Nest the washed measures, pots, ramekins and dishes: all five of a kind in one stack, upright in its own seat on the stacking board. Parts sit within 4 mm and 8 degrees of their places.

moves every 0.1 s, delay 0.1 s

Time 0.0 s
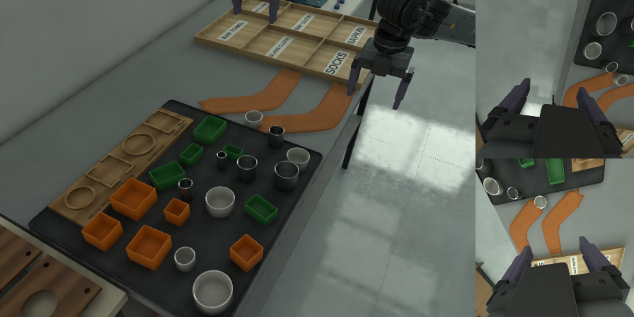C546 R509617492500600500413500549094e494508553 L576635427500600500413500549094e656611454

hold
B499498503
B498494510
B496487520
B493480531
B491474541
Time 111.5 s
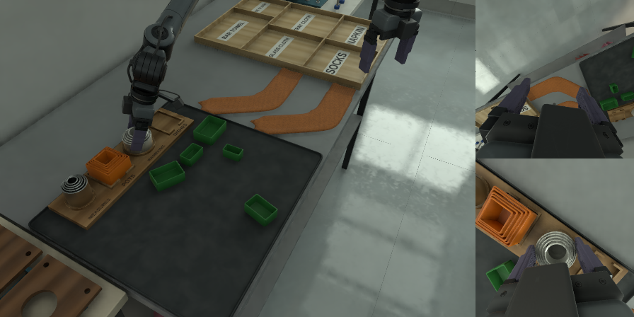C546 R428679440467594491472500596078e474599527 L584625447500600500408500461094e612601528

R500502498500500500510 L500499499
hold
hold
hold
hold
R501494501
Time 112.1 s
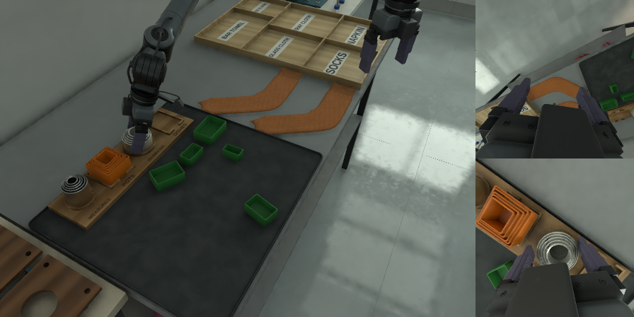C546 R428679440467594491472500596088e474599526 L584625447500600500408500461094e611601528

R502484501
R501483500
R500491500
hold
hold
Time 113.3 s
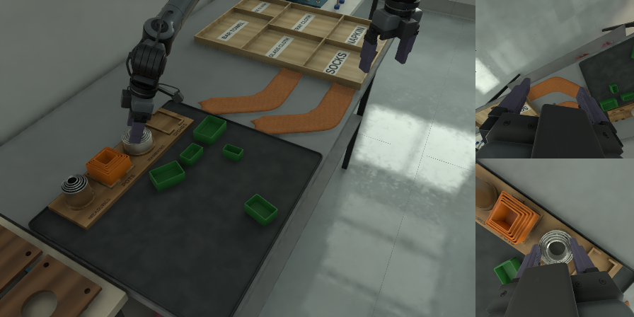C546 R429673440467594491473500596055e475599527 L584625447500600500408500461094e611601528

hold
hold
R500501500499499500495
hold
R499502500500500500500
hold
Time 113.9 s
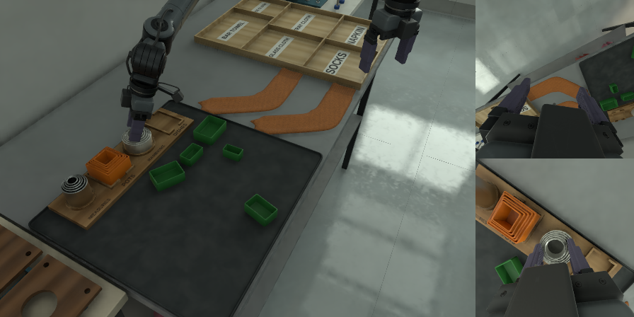C546 R429673440467594490472501596050e476599528 L584625447500600500408500461094e612601528

hold
R500502500
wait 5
R500502500500500500515
R500502500500500500512
hold
hold
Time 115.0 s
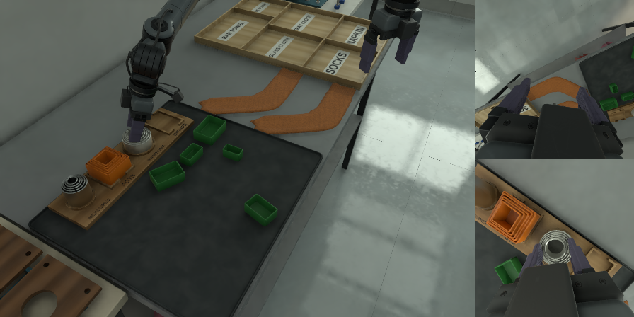C546 R429673440467594491473500596060e476599527 L584625447500600500408500461094e611601528

hold
hold
R500495500
R500485501
R511482500499504500500
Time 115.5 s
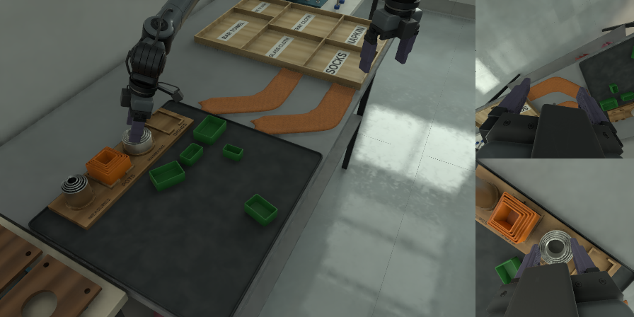C546 R428672440467594491473500596061e476599528 L584625447500600500408500461094e611601528

R531487497500510500500
R546493495500515500500
R550496494500516500500
R549498496500516500500
R549500497500516500500
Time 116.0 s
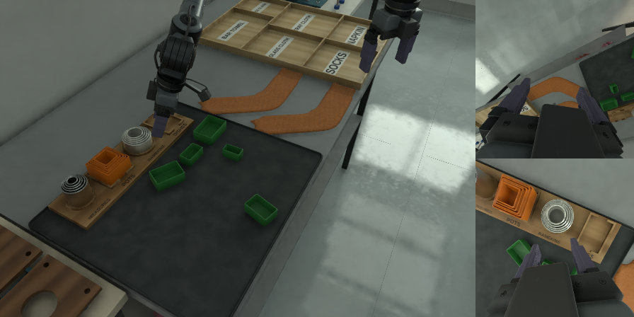C546 R449666438466594498495501600061e475599529 L584625447500600500408500461094e612601528

R549503497501516500500
R549504496501516500500
R549505496500516500500
R549507497500516500500
R546509496500515499500
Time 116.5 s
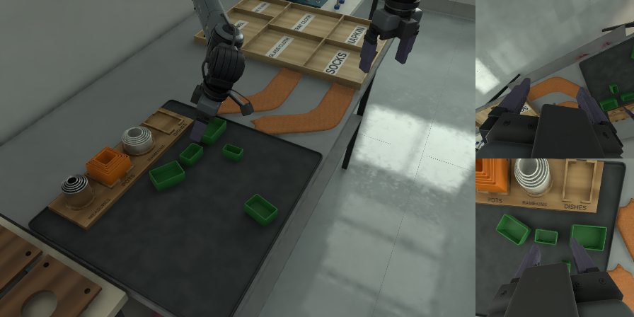C546 R476668437466594509526501596061e470599518 L584625447500600500408500461094e612601528

R541510494500514499500
R532512496500510500500
R518516498500506500500
R507514500
R502507501
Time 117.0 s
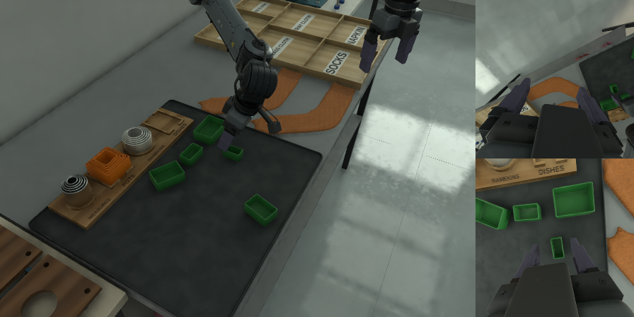C546 R493675435469594515545501589061e477602507 L584625447500600500408500461094e612601528

hold
hold
hold
R501505499500500500475
R501510499
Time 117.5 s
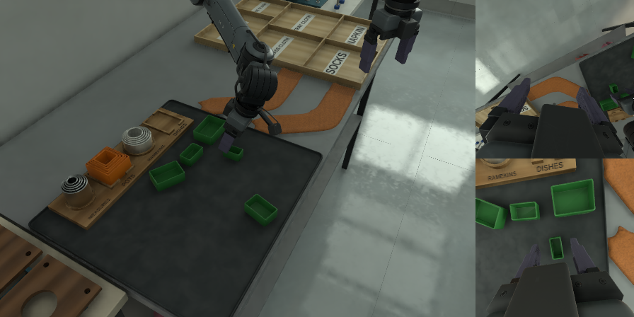C546 R493676435469594515545501589061e478603507 L584625447500600500408500461094e611601528

R501512500
R500512501
R499510501
R499506501
R500503500
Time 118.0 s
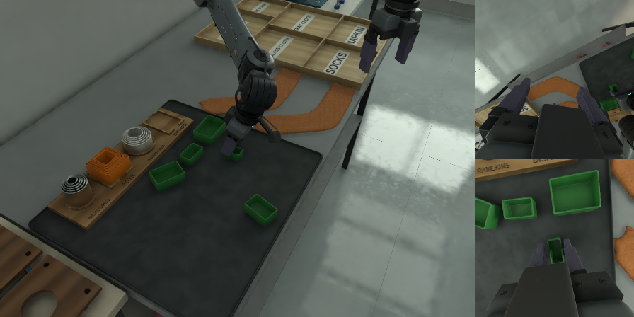C546 R493682435469594515545500589036e481603507 L584625447500600500408500461094e611601528

hold
R500500500
hold
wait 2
R500500500500501500484
hold
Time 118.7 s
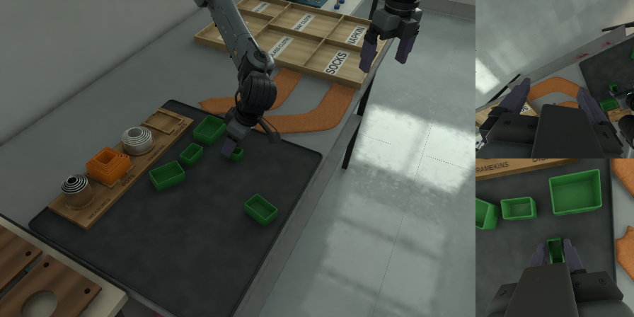C546 R493683435469594515545501589036e481603507 L584625447500600500408500461094e611601528

hold
hold
hold
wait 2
R500500500500499500492
R499495500500498499500
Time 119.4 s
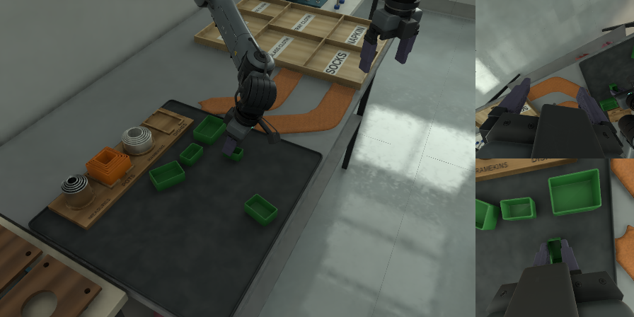C546 R493683435469594515545500589027e481603507 L584625447500600500408500461094e611601528

R498486500500497499500
R495482499500492499500
R491483497500486498500
R488487497501483497500
R488491498501482497500
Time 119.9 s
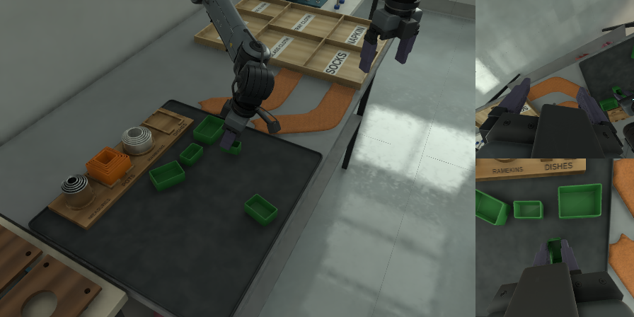C546 R491676435470595511533500594027e477602510 L584625447500600500408500461094e611601528

R488494498501482497500
R488496498501482497500
R489497497501482497500
R488497497501482498500
R488497497502482498500
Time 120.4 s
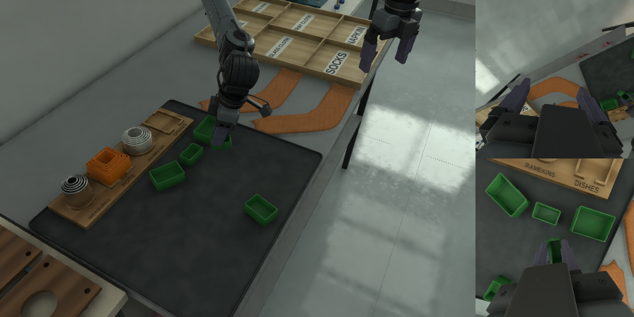C546 R484672433473596503498496600027e476602517 L584625447500600500408500461094e611601528

R489498497502482497500
R489498497502482497500
R489499497502482498500
R488499497502482498500
R487499499503482498500
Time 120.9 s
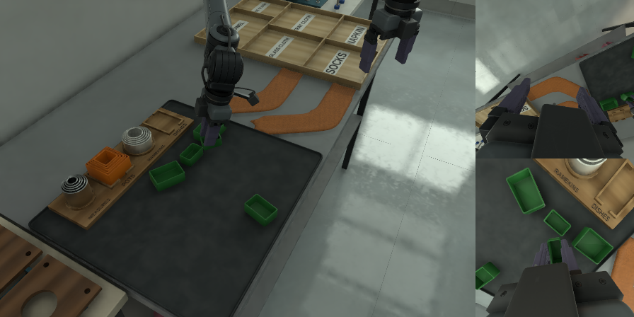C546 R478671432477597498464494593027e480602521 L584625447500600500408500461094e611601528

R488500499503482499500
R488500497503482499500e502500497
R488499497503482499500e503501495
R488499497503482499500e505502495
R489501498503483499500e504502495
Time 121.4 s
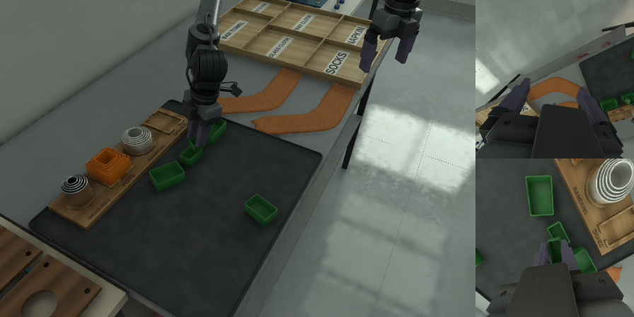C546 R471671430481598496434490574027e483603521 L584625447500600500408500461094e612601528

R490501497503484499500e501501494
R491501497502487499500
R494503499501491500500
R497504501501495500500
R499502500
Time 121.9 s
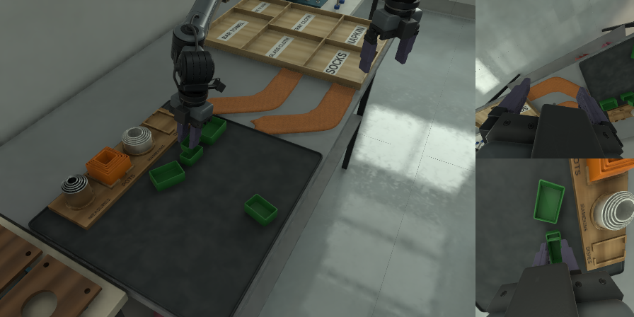C546 R466672429484599495416489553027e484603519 L584625447500600500408500461094e611601528

hold
hold
hold
R500501500499499504500
R501501499498498508500
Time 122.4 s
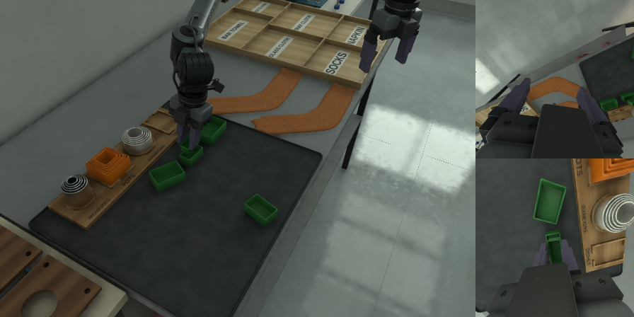C546 R466672429484599496415488552027e484603518 L584625447500600500408500461094e611601528

R501502500498499510500
R502502500498499509500
R502503501
R501505501
R501506501500500500500
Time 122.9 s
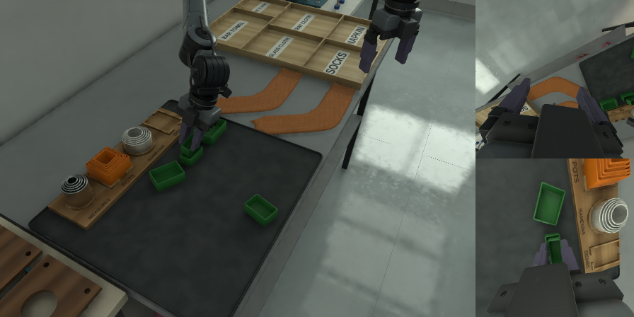C546 R467674429470595492417478550027e468598519 L584625447500600500408500461094e611601528

R501505500
R500503497
R501502495
R501501496497500498500
R500501500495500497500
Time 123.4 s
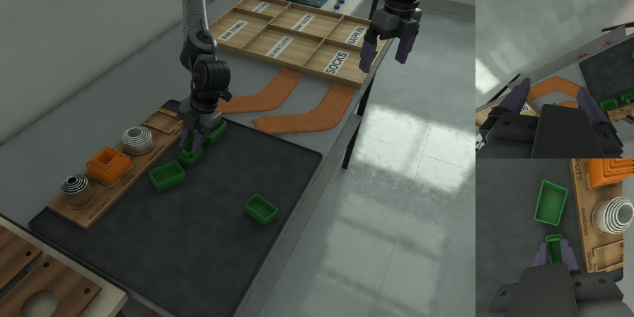C546 R467676428470595492417478550027e467598517 L584625447500600500408500461094e611601528

R499503503494500496500
R498503501492500496500
R498503501491500496500
R499502501491500495500e494494514
R500502501492500495500
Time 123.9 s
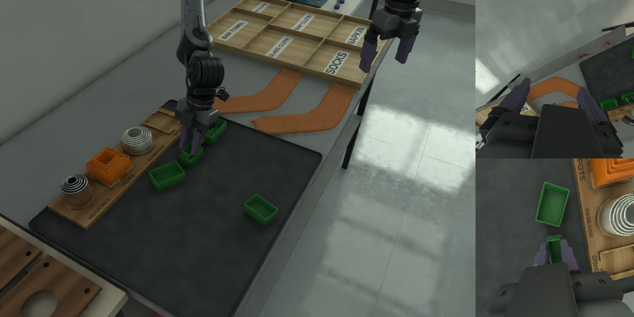C546 R467677429476595480416490553027e466596524 L584625447500600500408500461094e611601528

R499503501493499496500
R499506502
R499508502
R500505501
hold
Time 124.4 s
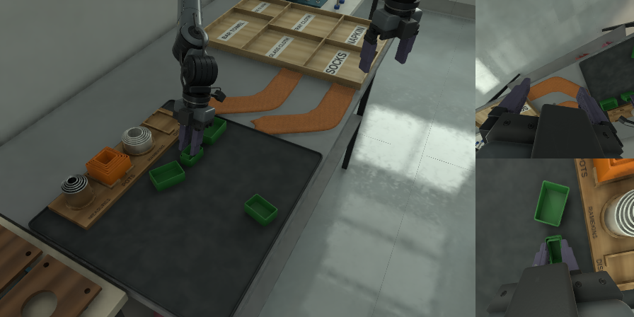C546 R466680429482594471415500552027e464594528 L584625447500600500408500461094e611601528

hold
R500500500
R500500500500500500519
hold
hold
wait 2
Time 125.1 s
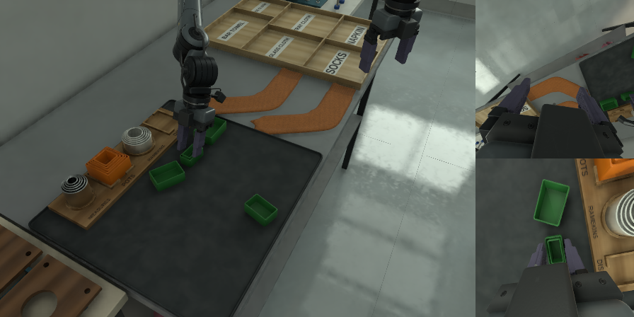C546 R466680429482594471415500552045e464594528 L584625447500600500408500461094e611601528

hold
R500501500
R501504500500501500500
R501506500
R501504500
hold
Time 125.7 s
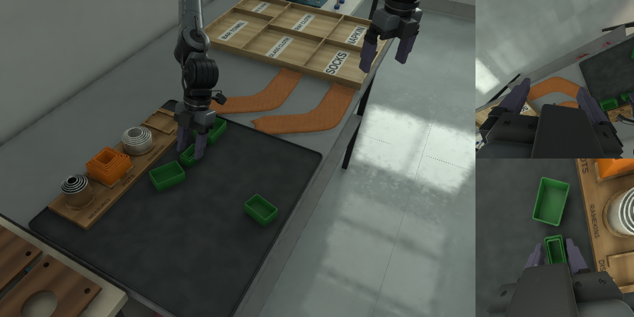C546 R466682430482594471415500553046e464594528 L584625447500600500408500461094e611601528

hold
R500500500500500500483
hold
hold
hold
hold
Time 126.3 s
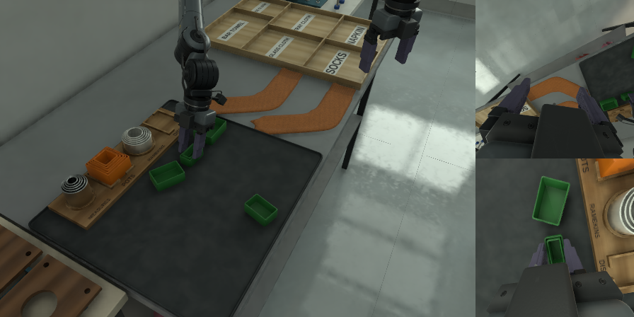C546 R467682430482594471415500553036e464595527 L584625447500600500408500461094e611601528

hold
R500498499500500500492
R502490497500498500500
R506482494501495500500
R513481488502489500500
R520484480502484500500
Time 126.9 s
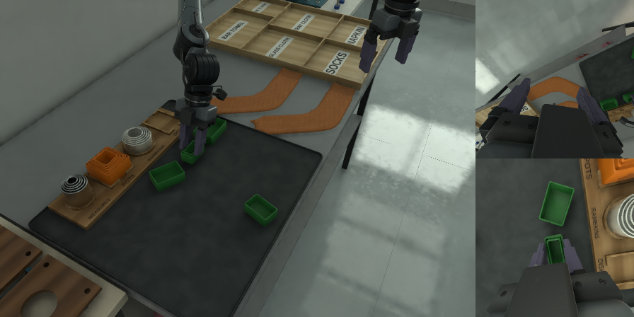C546 R468677428484594471412500548035e465595528 L584625447500600500408500461094e611601528

R524488477503482500500
R524491478503482501500
R523493478503482501500
R522495478503482501500
R523497478503481501500
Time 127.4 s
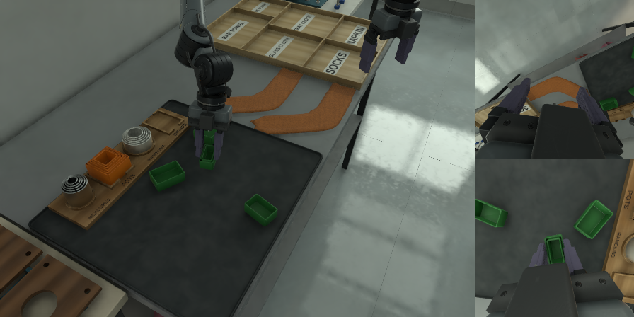C546 R481671416492596471401497515035e467598516 L584625447500600500408500461094e612601528

R523497479502481501500
R523497479502482501500
R523498479503482501500
R523499479502482501500
R523500479502482502500
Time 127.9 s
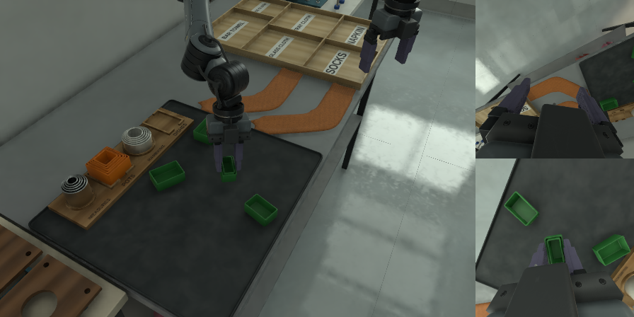C546 R494670404500597475402494480035e470600500 L584625447500600500408500461094e612601528

R522501479502482502500
R523500477502482502500
R523499476501481502500
R522498477501482502500
R521499479501483502500
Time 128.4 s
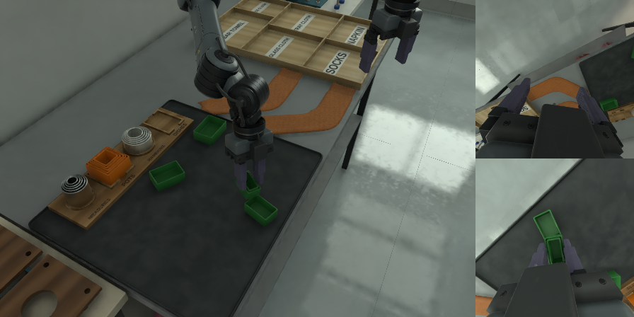C546 R507670392504597478416491447035e475597482 L584625447500600500408500461094e612601528

R520501481501485502500
R514503487501489502500
R507504493500493501500
R503504498500496500500
hold
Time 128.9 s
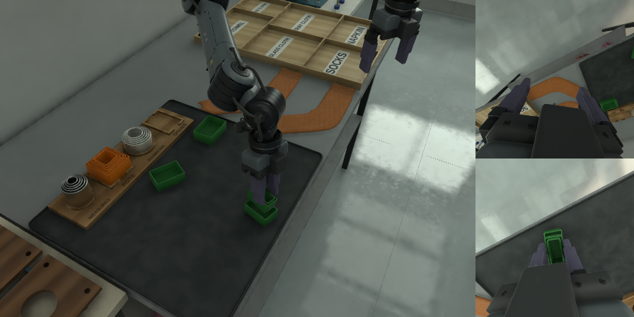C546 R515672384506598481430490429035e479594470 L584625447500600500408500461094e612601528

hold
hold
R499501501494500501500
R500502501490500501500
R500504503493499500500
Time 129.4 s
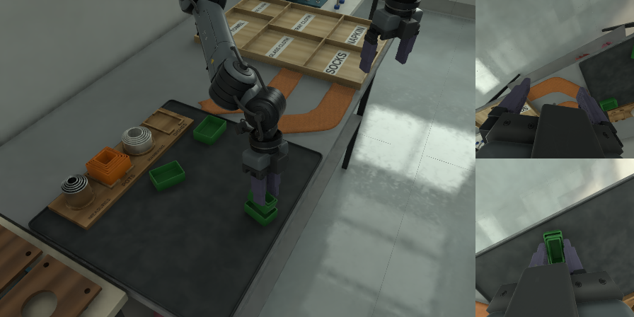C546 R515672384505597475430486430035e478594471 L584625447500600500408500461094e611601528

R500504500
R500505498
R500506499
R503504500
R505502499500500499500
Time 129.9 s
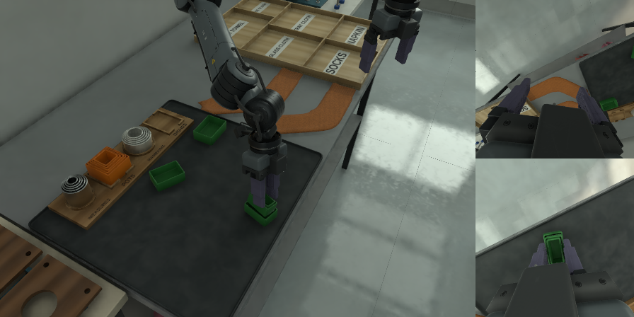C546 R515675384505596471431483430035e475594474 L584625447500600500408500461094e611601528

R503502498500500496500
R499503499501500494500
R497504500502500492500
R498504499503500490500
R498503499502500490500
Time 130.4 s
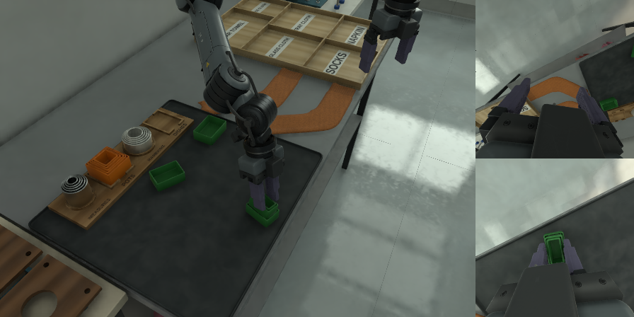C546 R515677384515595474430492430035e476594473 L584625447500600500408500461094e611601528

R498503500502500492500
R497505501
R498505500
R499506500
R500506499
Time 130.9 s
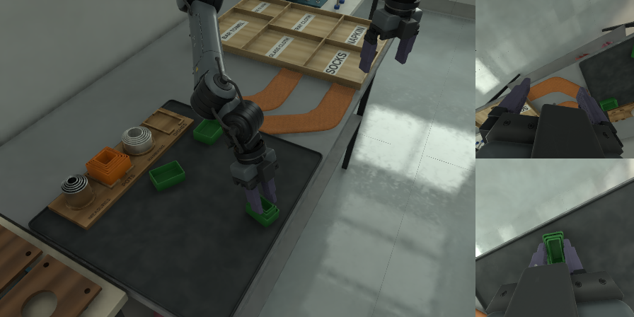C546 R514679384524594476429500429035e476594472 L584625447500600500408500461094e611601528

hold
hold
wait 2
R500500500500500500519
hold
hold
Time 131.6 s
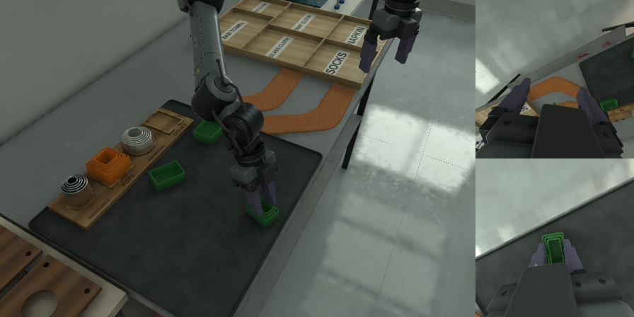C546 R514680383524594476429500429035e477593471 L584625447500600500408500461094e611601528

hold
hold
hold
R501502500
R502505500
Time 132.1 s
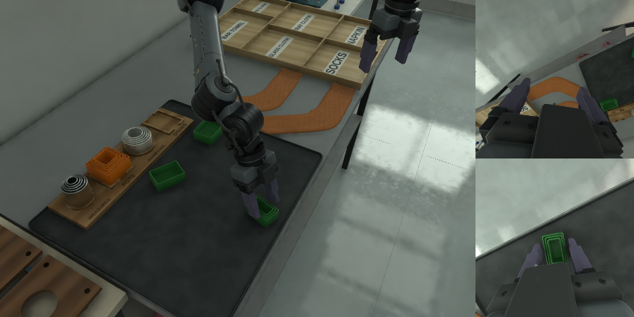C546 R514680383524594476429500429054e477593471 L584625447500600500408500461094e611601528

R502506500
hold
hold
hold
R500500500500500500483
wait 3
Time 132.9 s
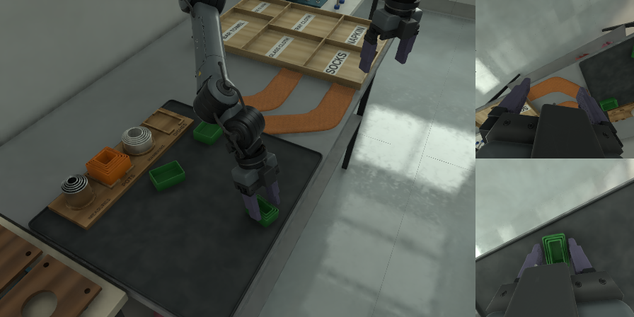C546 R515682383524594476429500429054e478594471 L584625447500600500408500461094e611601528

hold
hold
hold
R500500500500500500492
R498495501500501500500
R496485503500503499500
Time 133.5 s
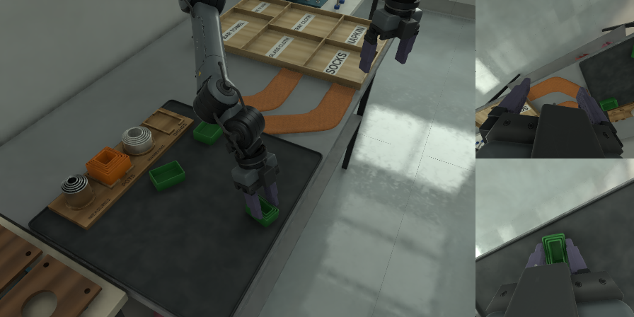C546 R515682383524594476429500430044e478593471 L584625447500600500408500461094e611601528

R490480506500508499500
R482483508499514499500
R478488510499518498500
R477490510499519498500
R478491509499518498500
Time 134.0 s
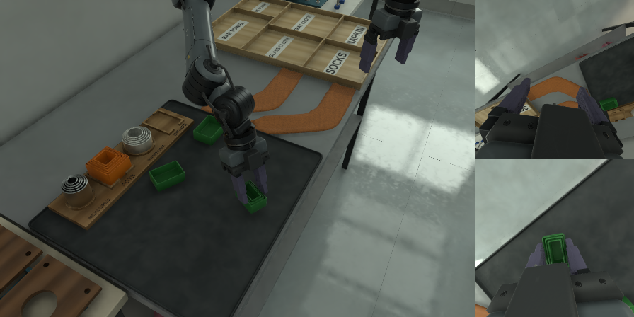C546 R506673388520593470415501448044e472596481 L584625447500600500408500461094e611601528

R477493509499518499500
R477496510499519499500
R478497510499519499500
R478497510499518499500
R478497510499518499500
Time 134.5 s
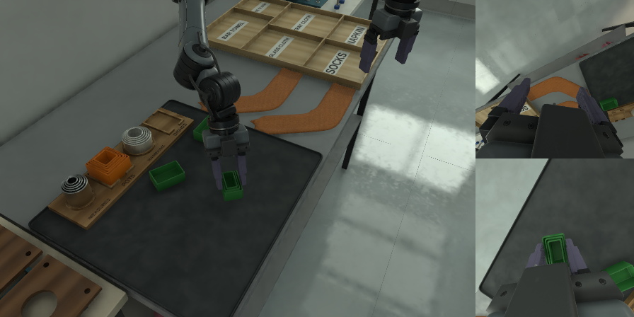C546 R494670393510592463402503481044e468598494 L584625447500600500408500461094e611601528

R478498510499519499500
R478499509498519499500
R477499509498519499500
R477499510498518499500
R477498510498518500500
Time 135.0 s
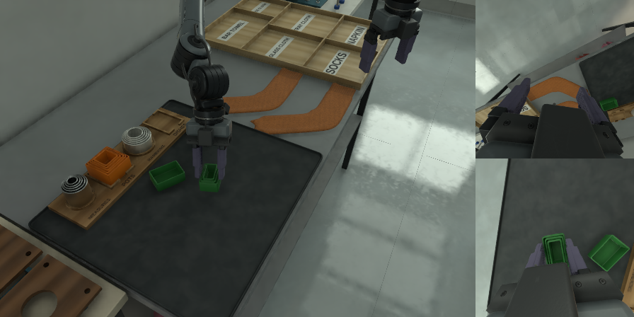C546 R481669398498591459402506517044e468599505 L584625447500600500408500461094e611601528

R478499511499519500500
R478499511498519500500
R477500511498518500500
R476500511498518500500e496498510
R477499510498518500500
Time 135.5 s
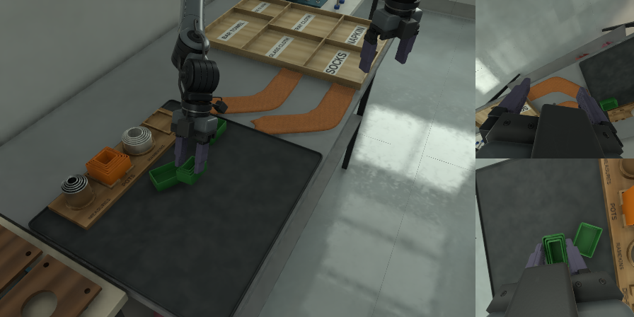C546 R468669404484590459414507550044e469599513 L584625447500600500408500461094e611601528

R477499510498519501500
R478501511499519501500
R479501510499518500500
R480500510498517500500
R484502508499513501500
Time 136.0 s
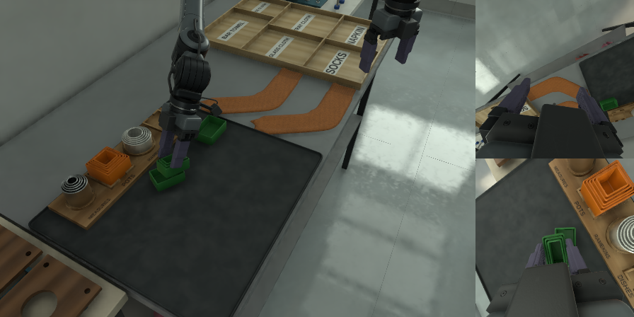C546 R456669410470588464437509577044e468598517 L584625447500600500408500461094e611601528

R489505505500509501500
R493504501499506501500
hold
hold
R500500501
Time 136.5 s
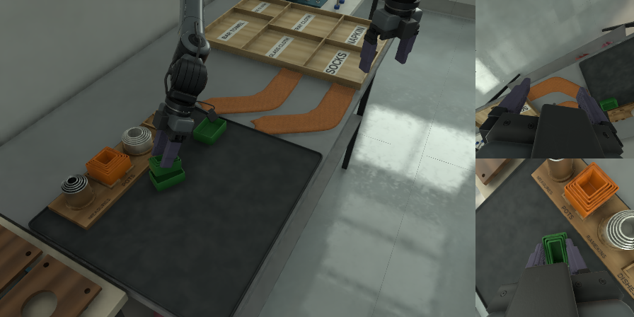C546 R452670411464588467447510584044e467598517 L584625447500600500408500461094e611601528

hold
R500501500500500498500
R500502500499499494500
R499504500499499494500
R499505501
R499505500500500499500
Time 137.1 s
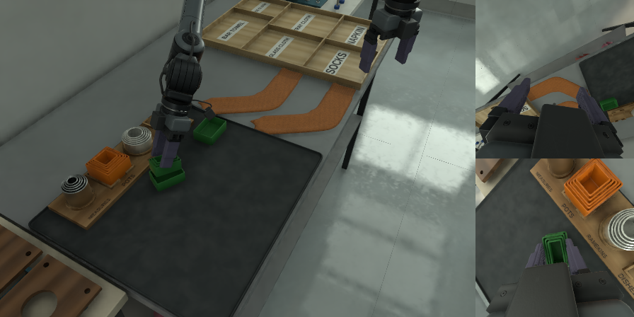C546 R452671412470589466447514583044e472600518 L584625447500600500408500461094e612601528

R499505500
R500504501
R502502504
R502502504501500500500
R501503501504500500500
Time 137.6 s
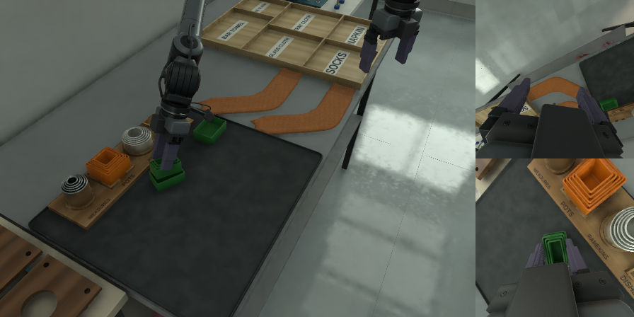C546 R452674412471590466447514583044e473600518 L584625447500600500408500461094e611601528

R500503497506500500500
R499504496508500500500
R499504497508500500500
R500504498507500500500
R500505499506500500500
